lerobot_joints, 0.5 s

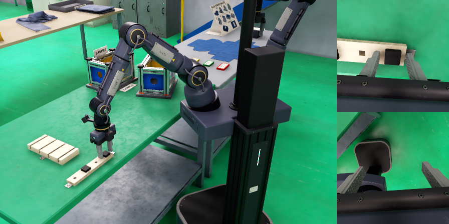R joints -14 -6 -12 106 -22 82 6, 332 -294 352, 0 0 -100, 0 -100 0, 110. L joints 91 32 -8 95 11 34 -70, 8 637 29, -1 0 -100, 58 -82 0, 50. Torso joints 595. Base. Camera -1194 837 888, 81 -33 -49, -38 -92 0
{"right_j1.pos": -14.4, "right_j2.pos": -6.3, "right_j3.pos": -12.3, "right_j4.pos": 105.5, "right_j5.pos": -21.6, "right_j6.pos": 82.1, "right_j7.pos": 5.5, "right_grip.pos": 100, "left_j1.pos": 91.3, "left_j2.pos": 32.4, "left_j3.pos": -7.7, "left_j4.pos": 94.6, "left_j5.pos": 11.3, "left_j6.pos": 33.8, "left_j7.pos": -70.1, "left_grip.pos": 45, "t1.pos": 594.7, "forward.pos": 0.0, "left.pos": 0.0, "turn_left.pos": 0.0}

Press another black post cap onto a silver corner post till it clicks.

{"right_j1.pos": -14.4, "right_j2.pos": -6.3, "right_j3.pos": -12.3, "right_j4.pos": 105.5, "right_j5.pos": -21.5, "right_j6.pos": 82.0, "right_j7.pos": 5.5, "right_grip.pos": 100, "left_j1.pos": 91.2, "left_j2.pos": 31.7, "left_j3.pos": -7.9, "left_j4.pos": 94.8, "left_j5.pos": 11.2, "left_j6.pos": 34.3, "left_j7.pos": -70.1, "left_grip.pos": 18, "t1.pos": 594.8, "forward.pos": 0.1, "left.pos": 0.0, "turn_left.pos": 0.0}
